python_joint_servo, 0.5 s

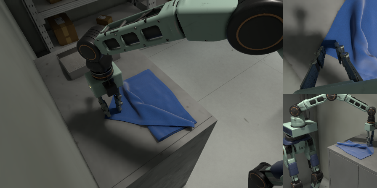R joints -37 62 -4 54 3 64 36, 569 383 934, 0 -1 -100, -4 -100 1, 32. Torso joints 430. Camera 166 509 1508, 54 -33 -78, -57 -82 -4
arm.servo_j([-0.649, 1.091, -0.066, 0.949, 0.060, 1.109, 0.634])
arm.gripper.move(0.032)
torso.move(0.430)

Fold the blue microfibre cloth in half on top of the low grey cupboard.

arm.servo_j([-0.644, 1.097, -0.065, 0.978, 0.060, 1.069, 0.627])
arm.gripper.move(0.022)
